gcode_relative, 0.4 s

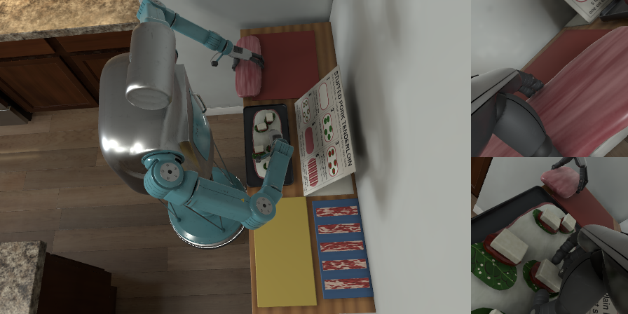R 382 9 886, 0 0 -100, 6 100 0, 27, tips 16 18 107, 16 76 108, 6 43 74. L 328 430 865, 23 -8 -97, -95 17 -24, 96, tips 17 21 118, 22 -111 121, 2 -106 122. Base. Camera 288 -636 2367, -4 39 -92, 99 -11 -9

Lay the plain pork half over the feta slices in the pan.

T1 G91 G1 X-2.2 Y-2.3 Z26.2 A0.0 B0.0 C-1.0 S26.8
